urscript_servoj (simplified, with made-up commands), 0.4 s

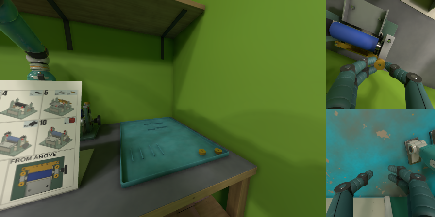R joints -1 34 -76 53 -31 -19 37, -83 -336 347, 0 0 -100, 34 94 0, 33, tips 0 -26 146, 12 24 147, -12 24 147. L joints 27 118 -85 44 -15 74 102, 131 828 972, 0 0 -100, -100 4 0, 15, tips 0 16 145, 12 -17 146, -12 -15 146. Torso joints 449. Base. Head 46 11. Camera 170 67 1046, 68 70 -19, 72 -70 0
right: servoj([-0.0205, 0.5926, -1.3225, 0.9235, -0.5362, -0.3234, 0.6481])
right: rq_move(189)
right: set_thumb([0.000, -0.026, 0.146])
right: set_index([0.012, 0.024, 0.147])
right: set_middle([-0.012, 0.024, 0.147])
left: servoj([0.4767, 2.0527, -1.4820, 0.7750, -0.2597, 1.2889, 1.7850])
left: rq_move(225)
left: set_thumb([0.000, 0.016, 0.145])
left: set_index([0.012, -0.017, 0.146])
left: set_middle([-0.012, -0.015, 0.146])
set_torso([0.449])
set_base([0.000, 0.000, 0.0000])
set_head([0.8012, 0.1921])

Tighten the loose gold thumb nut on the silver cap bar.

right: servoj([-0.0210, 0.5931, -1.3209, 0.9241, -0.5387, -0.3232, 0.6490])
right: rq_move(188)
left: servoj([0.6443, 2.0478, -1.5907, 0.7645, -0.3218, 1.3001, 0.9510])
left: rq_move(254)
left: set_thumb([0.000, -0.009, 0.132])
left: set_index([0.012, 0.004, 0.137])
left: set_middle([-0.012, 0.003, 0.138])
set_head([0.8012, 0.1907])
